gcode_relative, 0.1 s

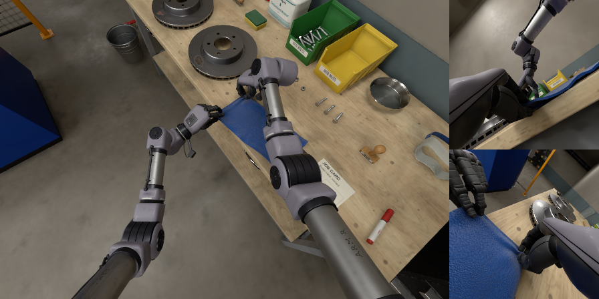R 704 -81 16, 1 0 -100, 67 74 1, 2, tips 16 41 121, 21 58 124, 5 59 124, -12 42 56, -28 40 51. L 616 19 20, 53 -71 -47, -29 37 -88, 1, tips 15 -33 126, 21 -49 125, 5 -49 126, -12 -43 56, -28 -40 51. Base. Camera 216 1 679, 36 0 -93, 0 -100 0

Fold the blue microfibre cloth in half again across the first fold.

T1 G91 G1 X-0.3 Y0.0 Z3.3 A0.3 B-0.1 C0.0 S0.0
T2 G91 G1 X0.0 Y0.0 Z3.2 A0.3 B-0.7 C-0.3 S0.0
